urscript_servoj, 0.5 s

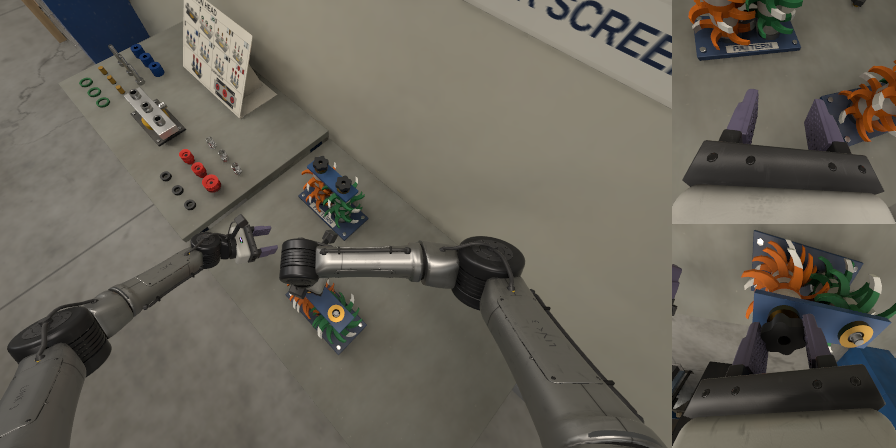R joints 54 8 -92 97 54 -88 -68, 371 67 227, 0 0 -100, -38 -93 0, 42. L joints 35 39 -74 66 -29 33 -113, 520 199 125, 34 -82 -45, -92 -38 1, 55. Torso joints 591. Base. Head 0 66. Camera 219 0 917, 41 0 -91, 0 -100 0
servoj([0.9504, 0.1434, -1.6003, 1.6882, 0.9461, -1.5367, -1.1878]) # right
rq_move(141) # right
servoj([0.6172, 0.6859, -1.2949, 1.1432, -0.5010, 0.5734, -1.9637]) # left
rq_move(105) # left
set_torso([0.591])
set_base([0.000, 0.000, 0.0000])
set_head([0.0017, 1.1518])

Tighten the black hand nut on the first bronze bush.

servoj([0.7859, 0.1366, -1.4089, 1.6888, 0.8030, -1.6742, -0.2493]) # right
rq_move(163) # right
servoj([0.6161, 0.6844, -1.2939, 1.1415, -0.5005, 0.5738, -1.9652]) # left
set_base([0.000, 0.000, -0.0001])
set_head([0.0031, 1.1518])
